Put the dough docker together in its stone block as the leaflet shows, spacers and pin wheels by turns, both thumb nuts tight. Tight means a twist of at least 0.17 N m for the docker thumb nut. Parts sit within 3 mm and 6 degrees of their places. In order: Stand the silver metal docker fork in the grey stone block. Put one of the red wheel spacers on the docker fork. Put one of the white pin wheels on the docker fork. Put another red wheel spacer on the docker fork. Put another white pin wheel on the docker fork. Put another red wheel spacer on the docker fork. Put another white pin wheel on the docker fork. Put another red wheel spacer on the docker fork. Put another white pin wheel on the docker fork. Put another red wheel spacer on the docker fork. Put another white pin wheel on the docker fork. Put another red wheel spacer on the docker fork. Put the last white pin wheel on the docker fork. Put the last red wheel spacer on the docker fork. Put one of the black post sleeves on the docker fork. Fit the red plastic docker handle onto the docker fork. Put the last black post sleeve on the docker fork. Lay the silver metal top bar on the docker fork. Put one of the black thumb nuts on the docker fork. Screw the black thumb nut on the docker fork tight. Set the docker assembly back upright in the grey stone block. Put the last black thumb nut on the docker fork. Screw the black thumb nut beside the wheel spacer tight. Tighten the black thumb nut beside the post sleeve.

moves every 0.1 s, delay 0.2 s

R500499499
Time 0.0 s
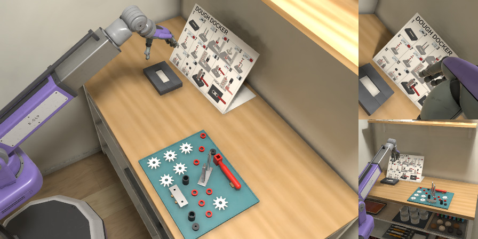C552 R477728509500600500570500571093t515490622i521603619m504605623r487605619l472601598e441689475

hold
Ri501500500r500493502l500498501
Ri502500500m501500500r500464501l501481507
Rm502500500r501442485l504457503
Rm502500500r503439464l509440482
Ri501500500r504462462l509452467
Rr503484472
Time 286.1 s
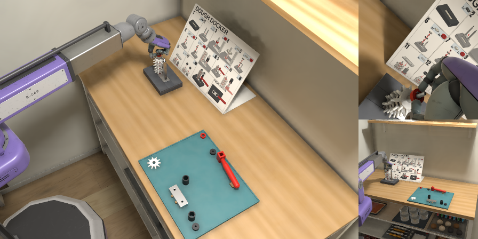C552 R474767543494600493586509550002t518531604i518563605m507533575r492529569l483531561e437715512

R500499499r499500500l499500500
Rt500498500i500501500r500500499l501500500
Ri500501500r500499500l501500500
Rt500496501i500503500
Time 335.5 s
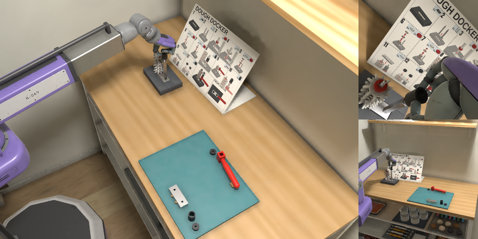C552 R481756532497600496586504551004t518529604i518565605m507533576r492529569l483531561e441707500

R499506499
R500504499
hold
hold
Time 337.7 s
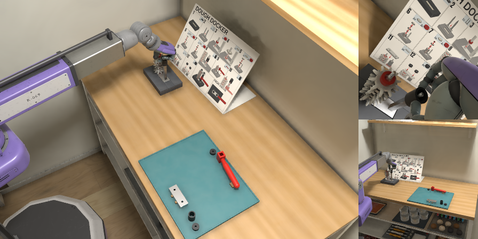C552 R481765532497600496586504551004t518529604i518565605m507533576r492529569l483531561e441714500

Ri500498500
Rt501500500i500499500r500500501
Rt500499500i500501500r500500501
Rr500500499
Rt499498500i500501500r500500499
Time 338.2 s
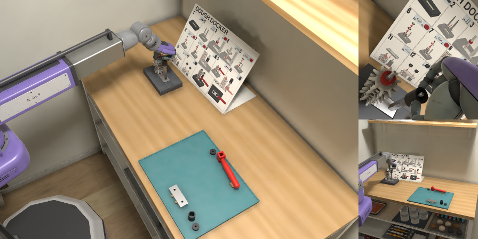C552 R481765532497600496586504551005t518529604i518565606m507533576r492529569l483531561e441714500

Ri500501500
Rt499495500i499505500m500500501r500500501
Rt499494501i499507500m500501505r500501503l500500504
Rt499496500m499502508r499502505l500500505
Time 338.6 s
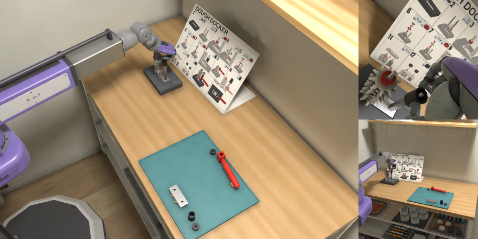C552 R481765532497600496586504551007t518527604i518567605m507533576r492529569l483531561e441714500

Rt500498500m499503508r499502505l500500505
Rr499501503l500500504
Rm500501503r500500502l500501502
Rm500501502r500500502l500501502
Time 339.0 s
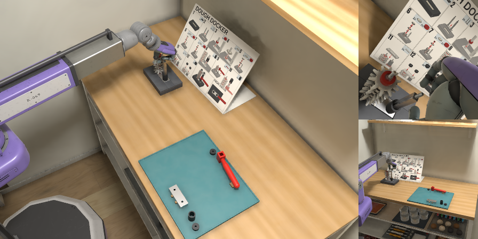C552 R481765532497600496586504551017t517522605i517573606m506535583r492531574l482530566e441714500

Rr500500502l500501502
Rl500501502
Rl500501502
hold
R500498499
R500491499
R500483499
R501478497
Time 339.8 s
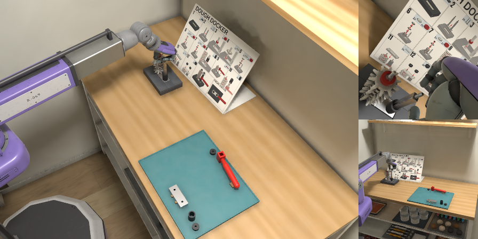C552 R481765532497600496586504551018t517522605i517574606m506536586r491531578l482532570e441714500

R503479492
R509485480501501499500
R516493467
R521497458502501498500
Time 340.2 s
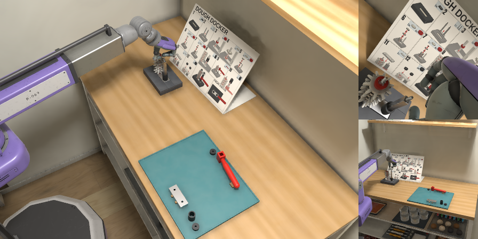C552 R482758531497600496586504551018t517522605i517574606m506536586r491531578l482532570e441708499

R522498455502501498500
R522500454502501499500
R521503455501502500500
R521505455500502500500
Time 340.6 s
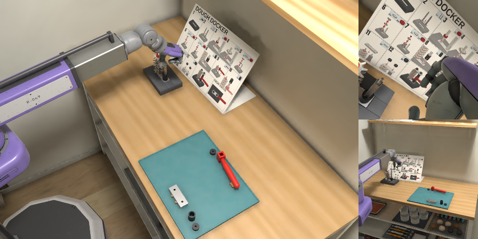C552 R489756516499600499587501549018t517522605i517574606m506536586r491531578l482532570e446707486

R520506456
R520507457500502499500
R520508458
R521507458500502500500
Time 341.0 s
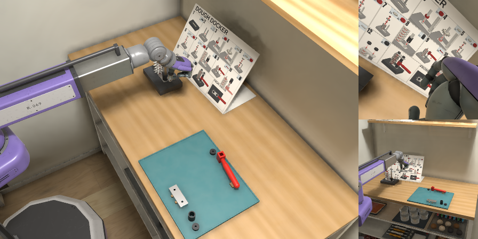C552 R499758498499600500588501548018t517522605i517574606m506536586r491531578l482532570e453709470

R520507458499502500500
R520507457499502500500
R519508456500502500500
R520508456500502500500
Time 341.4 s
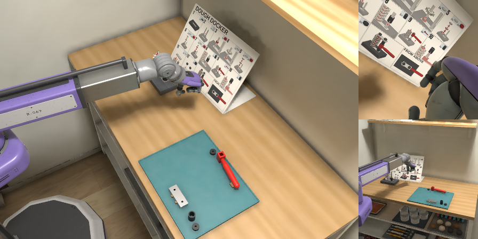C552 R507761482500600500589500545018t517522605i517574606m506536586r491531578l482532570e461712457

R521508456500502500500
R521508455499502499500
R521507455499502499500
R520507456500502500500
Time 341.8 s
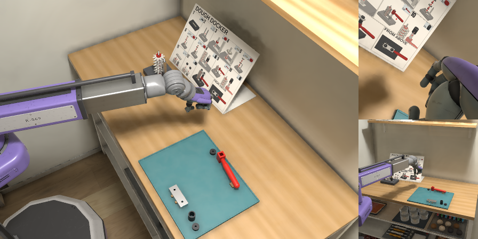C552 R516765464499600500590501543018t517522605i517574606m506536586r491531578l482532570e468715443

R520507457500502500500
R520508457
R521508457499502499500
R520508457
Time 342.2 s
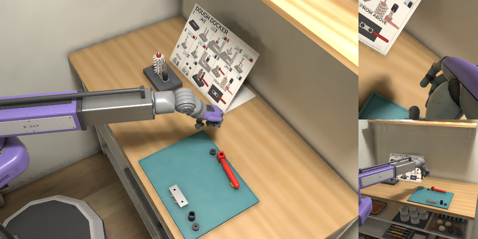C552 R525768446499600500591501541018t517522605i517574606m506536586r491531578l482532570e476718428

R519507458500502500500
R517506462500502500500
R515506467
R512509473
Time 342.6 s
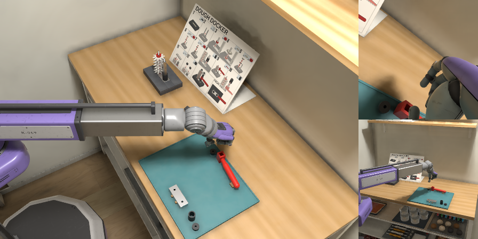C552 R534772429500600500592500539018t517522605i517574606m506536586r491531578l482532570e485721414

R509510478
R508510484
R507508487
R503505492
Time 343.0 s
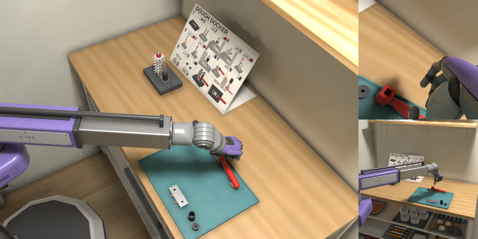C552 R540776417499600500592501538018t517522605i517574606m506536586r491531578l482532570e490724405

R500501497
hold
hold
hold
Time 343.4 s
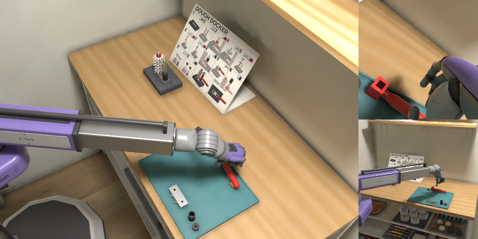C552 R542778414500600500593500538018t517522605i517574606m506536586r491531578l482532570e492726401

hold
R498499501
R498499502
hold
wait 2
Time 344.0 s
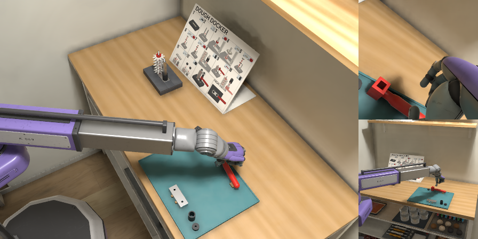C552 R542778414500600500593500538018t517522605i517574606m506536586r491531578l482532570e492726402

Rt500500501i500501502m500500501
Rt501495507i500508509m499505508
Rt502485514i500518514m499520527
Rt500475515i503522511m499550535
Rt497474510i506520504m501559526
Rt498484504i505512500m501547510
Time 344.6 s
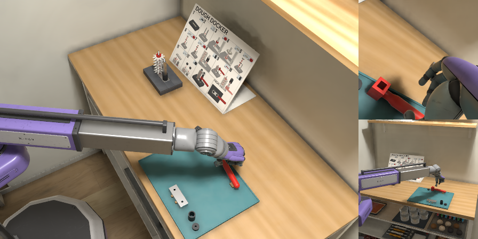C552 R542778414500600500593500538040t519512615i517587618m505548605r491531578l482532570e492726402

Rt500492500i504506499m501525500
Rt500497500
Rt499498500
R499502500500501500500t498504500i500497501m500496500
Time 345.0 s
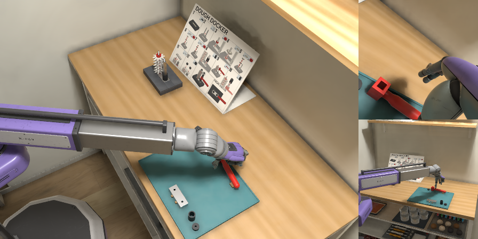C552 R542778414500600500593500538093t517491622i523603619m506603623r491531578l482532570e492726402

R499506500t499509500i500494502m500492500
R499509501500501500500t499511500i500491503m500489500
R500510501t500511500i500492502m500489500
R500510501t500511500i500494502m500489500
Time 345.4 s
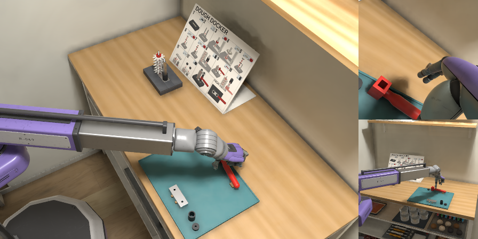C552 R542780414500600500593501537088t515496622i524599620m506599623r491531578l482532570e492727402

R499510500t500511500i500493501m500489500
R499510500t500509500i500491501m500489500
R499510500t500507500i500490501m500489500
R499509500t500505500i500490500m500489500
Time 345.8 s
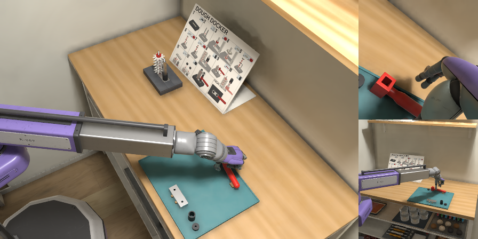C552 R542785415500600500593500537063t515510622i524590623m506585623r491531578l482532570e492731402

R499509500t500505500i500489500m501495500
R499507500t500505500i500491500m501496500
Rt500506500i500497500m500498500
Rt500502500i500499500m500499500
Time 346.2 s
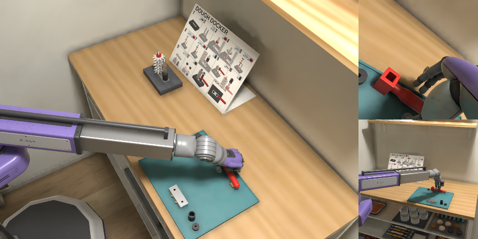C552 R542789415500600500593501537043t515517622i524576623m506574623r491531578l482532570e492735402

Rt500500499i500496499m500497499r500500498l501500500
Rt500500499i500498500m500499500r500500499l500501501
Rt500504500i500497500m500498500r499500500
Ri500497500m500496500r500500501
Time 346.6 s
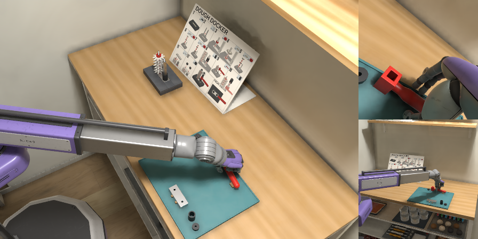C552 R542789415500600500593500537037t515520622i524572623m506572623r491531578l482532570e492736402

R499500500t500504500i500495500m500495500
Rt500505500i500496500m500495500
Rt500505500i500496500m500495500r500500499
Ri500496500m500495500
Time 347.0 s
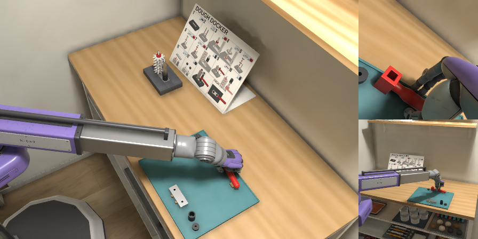C552 R542790415500600500593500537028t515524622i524568623m506567623r491532579l481533571e492736402

Rt499504500i500496500m500495500
Rt499505500i500495500m500495500
Rt499500500i500495499m500500499
Rt500502499i500499500m500498499
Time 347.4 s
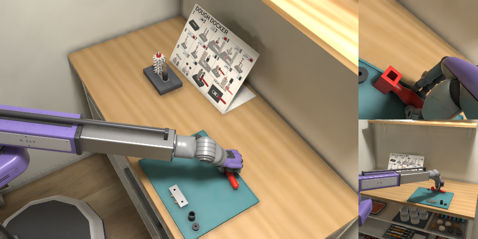C552 R542790415500600500593500537020t515528622i524564623m507563623r491532578l481533571e492736402

Rt501509497i499498499m500495498r500499498l501499499
Rt502516495i499496499m499493498r500499496l501499496
Rt502517495i499493499m499491497l502499496
Rr500499496l502500496
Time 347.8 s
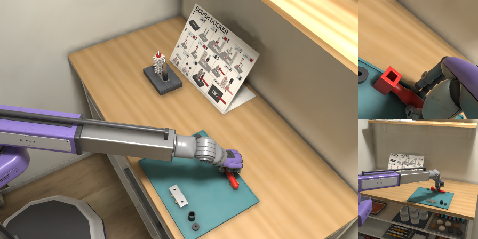C552 R542790415500600500593501537018t515529622i523562623m507562623r491531578l482532570e492736402

Rt501515495i499492498r500499496l502500496
Rr500499496l501499496
Rr500499496l501499496
Rr500499496l500499496
